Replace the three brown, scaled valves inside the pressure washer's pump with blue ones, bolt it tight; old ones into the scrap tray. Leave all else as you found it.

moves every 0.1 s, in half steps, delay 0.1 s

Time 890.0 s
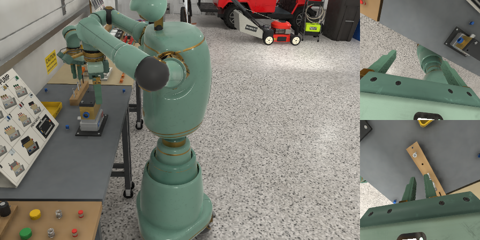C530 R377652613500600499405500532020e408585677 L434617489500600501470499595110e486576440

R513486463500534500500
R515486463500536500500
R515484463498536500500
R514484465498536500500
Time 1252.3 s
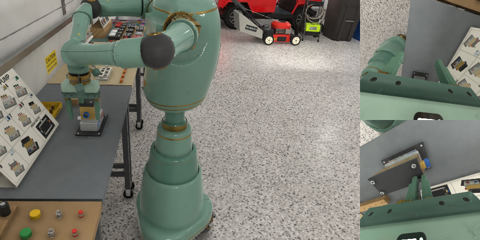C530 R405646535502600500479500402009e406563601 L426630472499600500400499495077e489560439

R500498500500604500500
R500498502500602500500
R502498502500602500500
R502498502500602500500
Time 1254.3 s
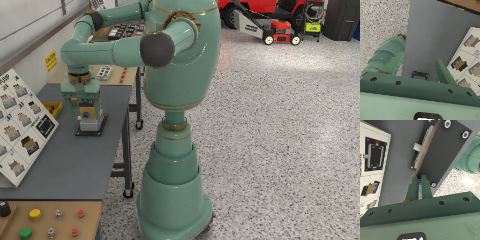C530 R405646535499600501584500554009e405578606 L426630472499600500400499495077e489560439

R504500499500564500509
R504500499500536500500
R502500500500512498500
hold
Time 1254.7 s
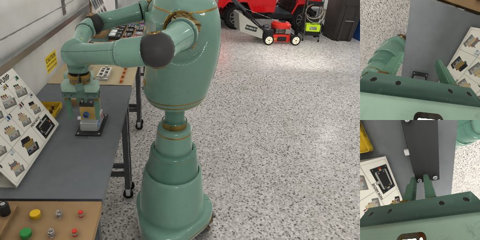C530 R405646535500600502600500508018e406581606 L426630472499600500400499495077e489560439

R500498502498498500500
R502498502498482500500
R502500500500460500500
R500500500500434500500
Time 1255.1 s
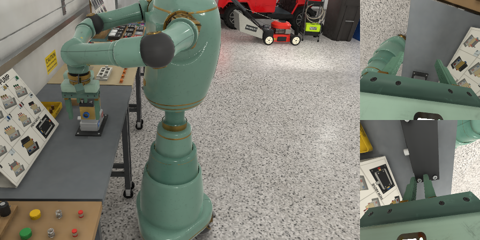C530 R405646535500600501599500512018e405581607 L426630472499600500400499495077e489560439

R500498500500410500500
R500498502500400500500
R500498502500398500500
R502498500500396500500
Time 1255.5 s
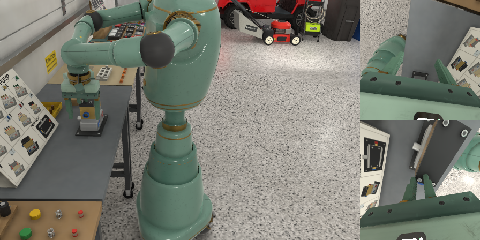C530 R405646535500600501574499568018e405577606 L426630472499600500400499495077e489560439

R500498500498396500500
R500500502500398500500
R500498502500398500500
R500498500500398500500
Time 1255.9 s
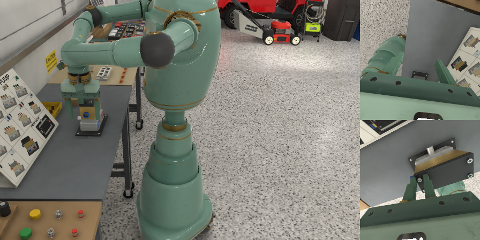C530 R405646535499600501504499600018e405573605 L426630472499600500400499495077e489560439

R500498500500398500500
R502500500500398500500
R500500500498396498500
R500500502500398498500e500494500
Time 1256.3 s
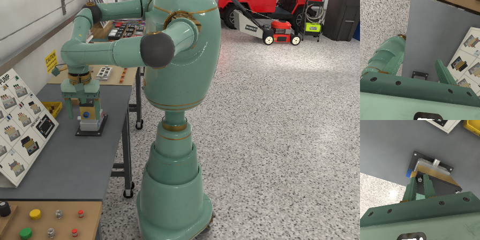C530 R405646534499600500432499574018e405569603 L426630472499600500400499495077e489560439

R500498500500398500500
R500498500500398500500
R500500500500398500500
R500500500498396500500
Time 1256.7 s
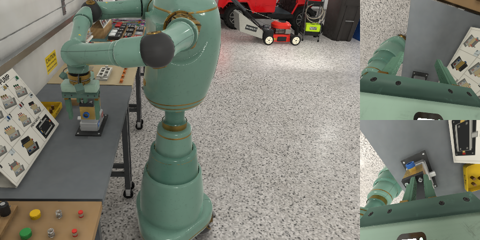C530 R405646535500600500400500504018e405567602 L426630472499600500400499495077e489560439

R500498502500396500500
R500498502500398500500
R502500500500398498500
R502500500500398498500
